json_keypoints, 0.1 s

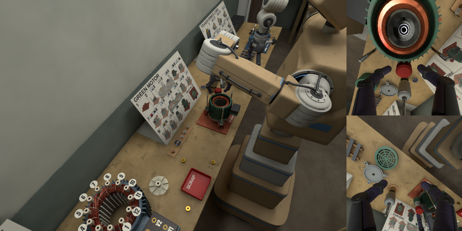R 242 -173 213, 5 4 -100, -56 83 0, 75, tips 0 -46 146, 0 46 147. L 352 -1 138, 6 -14 -99, 86 51 -2, 59, tips 0 38 146, 0 -38 147. Base. Camera 124 762 862, 38 -54 -76, -87 -48 -9
{"right": {"points": [236.1, -177.1, 332.6, 268.6, -212.3, 212.7, 215.2, -133.3, 213.0], "thumb": [0.0, -46.3, 146.3], "index": [0.0, 45.6, 146.7]}, "left": {"points": [344.8, 15.4, 256.6, 386.1, 19.0, 137.3, 318.0, -21.5, 138.8], "thumb": [0.0, 38.1, 146.0], "index": [0.0, -37.7, 146.5]}, "base": [0.0, 0.0, 0.000]}

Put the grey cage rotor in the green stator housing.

{"right": {"points": [238.5, -176.5, 332.5, 271.2, -211.6, 212.6, 217.3, -132.7, 212.9], "thumb": [0.0, -46.4, 146.3], "index": [0.0, 45.8, 146.8]}, "left": {"points": [344.9, 14.9, 260.0, 386.5, 18.6, 140.6, 317.9, -22.1, 142.2], "thumb": [0.0, 38.4, 146.0], "index": [0.0, -38.4, 146.5]}, "base": [0.0, -0.2, 0.000]}
